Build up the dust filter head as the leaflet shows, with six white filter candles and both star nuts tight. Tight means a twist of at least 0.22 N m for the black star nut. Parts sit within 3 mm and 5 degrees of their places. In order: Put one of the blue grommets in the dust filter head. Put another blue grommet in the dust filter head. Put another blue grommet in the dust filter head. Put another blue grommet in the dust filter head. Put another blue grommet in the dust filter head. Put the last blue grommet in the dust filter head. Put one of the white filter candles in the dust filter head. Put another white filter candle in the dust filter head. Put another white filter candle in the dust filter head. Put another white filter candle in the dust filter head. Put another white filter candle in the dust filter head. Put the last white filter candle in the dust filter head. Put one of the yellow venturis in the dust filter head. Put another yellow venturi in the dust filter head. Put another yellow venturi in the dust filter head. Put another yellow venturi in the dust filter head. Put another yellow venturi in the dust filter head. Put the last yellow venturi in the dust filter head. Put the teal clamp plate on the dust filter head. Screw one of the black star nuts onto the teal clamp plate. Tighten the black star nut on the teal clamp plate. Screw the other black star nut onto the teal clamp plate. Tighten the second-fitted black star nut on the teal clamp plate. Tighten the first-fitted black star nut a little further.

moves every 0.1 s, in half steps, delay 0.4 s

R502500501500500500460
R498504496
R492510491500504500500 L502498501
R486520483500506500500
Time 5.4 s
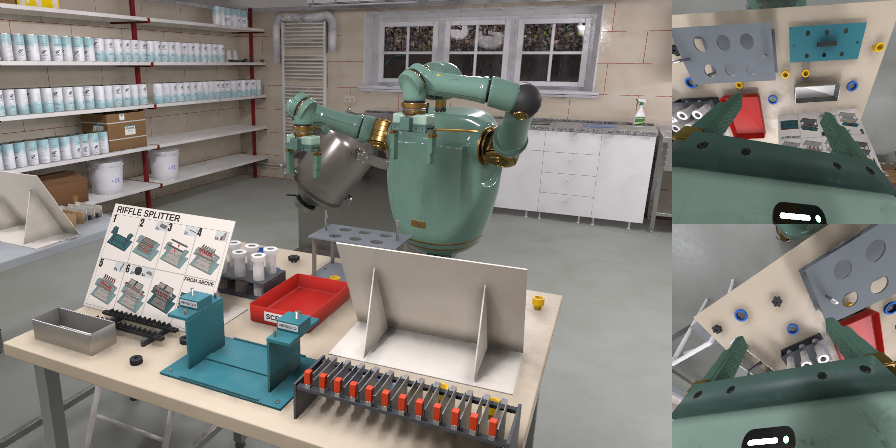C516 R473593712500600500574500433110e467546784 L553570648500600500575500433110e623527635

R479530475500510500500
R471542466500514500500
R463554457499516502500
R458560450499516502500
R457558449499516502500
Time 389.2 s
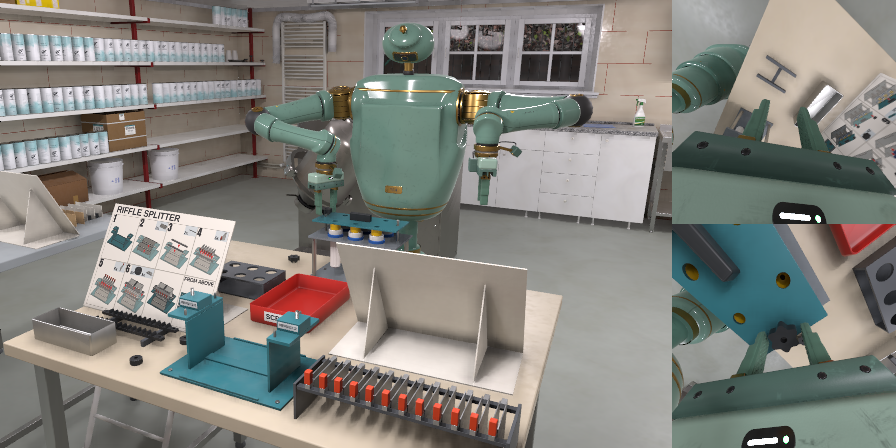C516 R492620693500600500423501437046e434552735 L603598641500600500489500401040e670535665

R500500500498500499497
R499500502500500500497
R499498502500500500497
hold
R500498500500500500497
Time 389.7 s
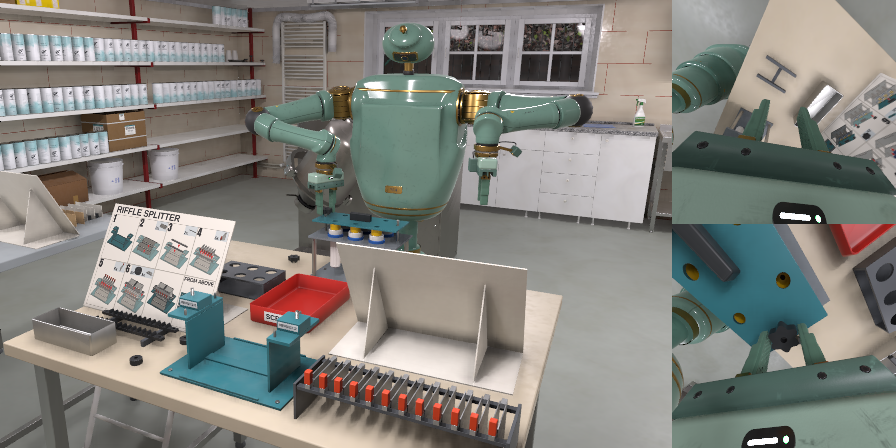C516 R492620693501600500423501437039e434552735 L603598640500600500489500401040e670535665

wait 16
R499498502500516500500
R499498502500546500500
R499498502502564501500
R500498500500558500500
R500498500500540500500
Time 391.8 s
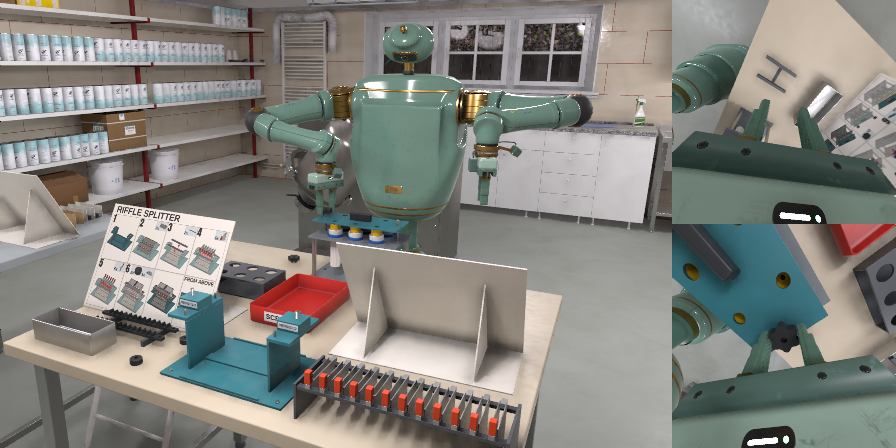C516 R492620693501600500423501437036e434552735 L603598641500600500489500401040e670535665

R500498500500528500500
R499498502500524500500
R500498503500524500500
R500498503500524500500
R500498503500522500500
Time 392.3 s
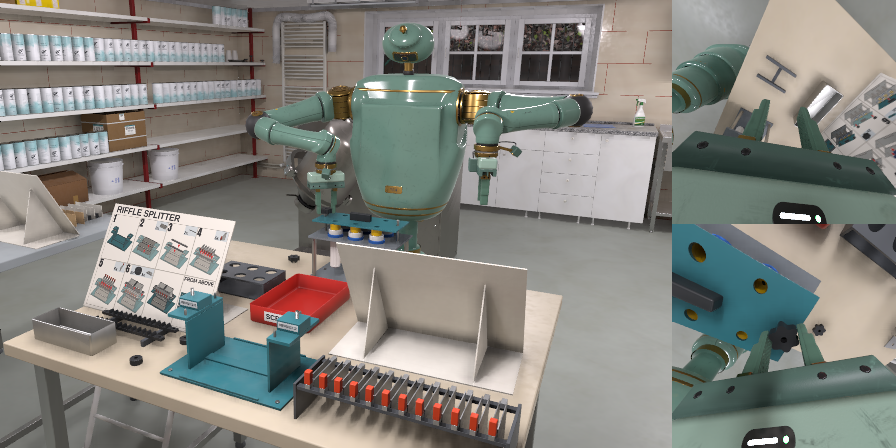C516 R492620693501600500403501478036e435555736 L603598641500600500489500401040e670535665

R500498503500522500500
R500498500500522500500
R500498500500522500500
R500498500500524500500
R502498501500524500500
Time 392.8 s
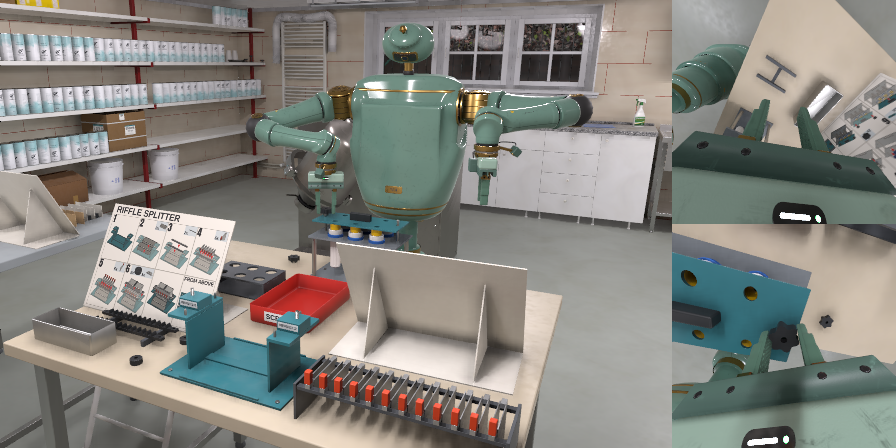C516 R492620693501600499400501501036e435557737 L603598640500600500489500401040e670535665

R502498501500522500500
R502498501500522500500
R502498501500524500500
R502498501501524498500
R502498501500524500500
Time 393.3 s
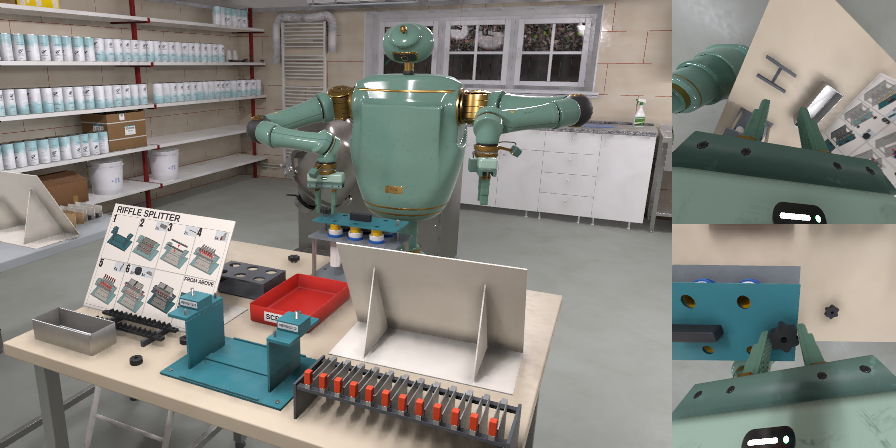C516 R492620693500600499403501523036e435559738 L603598640500600500489500401040e670535665

R500498500500524500500
R500498500500516500500
R500498500500508500500
hold
hold
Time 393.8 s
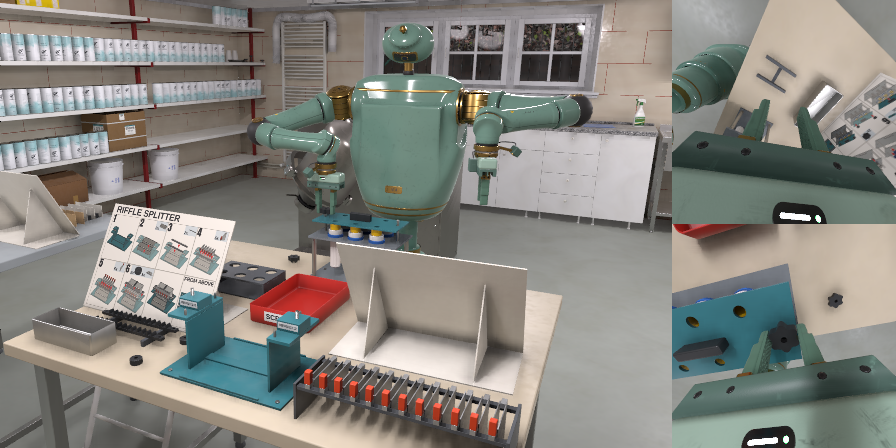C516 R492620693500600499410500545037e435561738 L603598640500600500489500401040e670535665

R502498501500500500519
hold
hold
R499500502
hold
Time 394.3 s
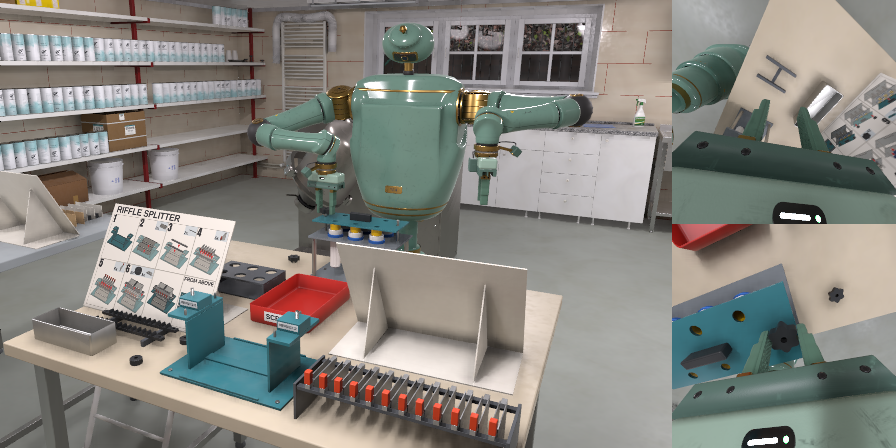C516 R492620693500600500414501552036e436561738 L603598641500600500489500401040e670535665

hold
hold
hold
hold
hold
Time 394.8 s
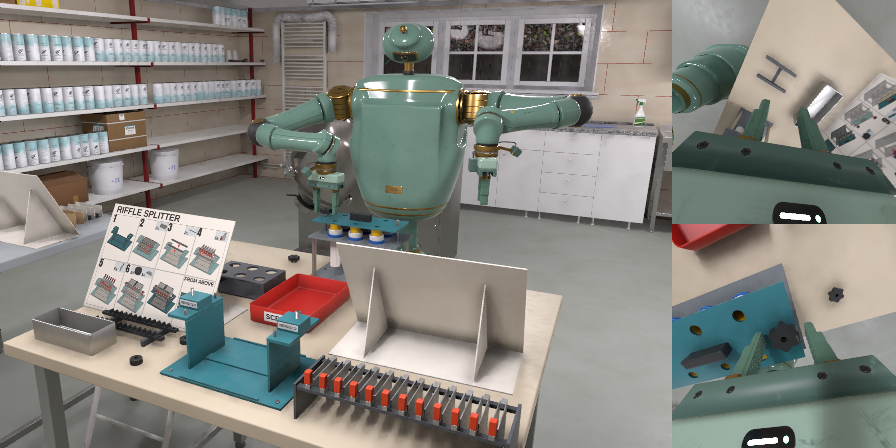C516 R492620693500600500414501552055e435561739 L603598641500600500489500401040e670535665

hold
R500500500500500500497
hold
R502500501500500500497
R502498501500500500497
R500498500500500500497
R500498500500500500497
R500500500500500500497
R500500500500500500497
R500500500500498500497
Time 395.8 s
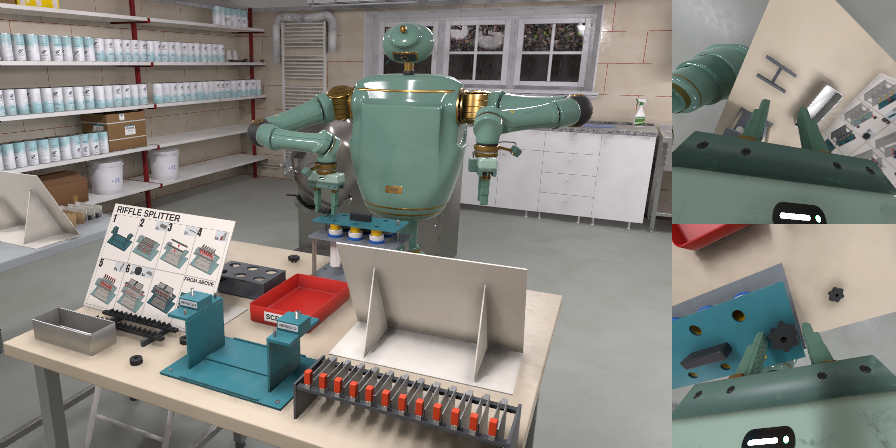C516 R492620693500600500414501552049e436561738 L603598641500600500489500401040e670535665

R500500503500500500497
R500498503500500500497
R500498500500500500497
R500500500500500500497
R500500500500500500497
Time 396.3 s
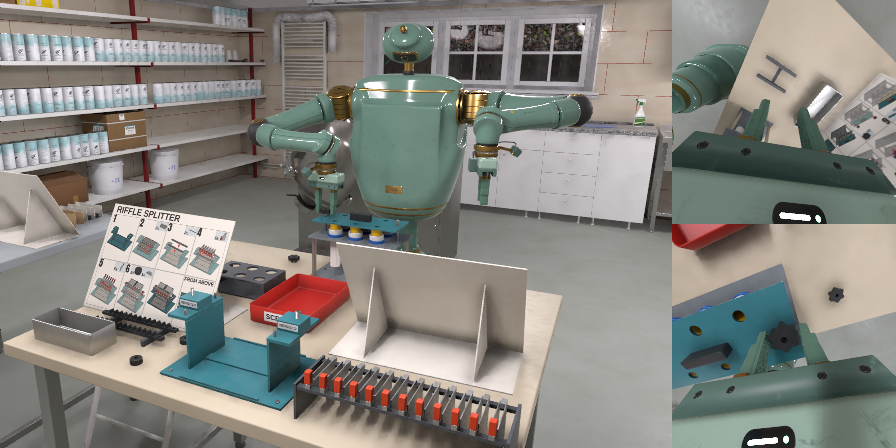C516 R492620693500600500414501551042e436561738 L603598641500600500489500401040e670535665

hold
R500500500498500499497
hold
hold
R500500500500500500500
hold
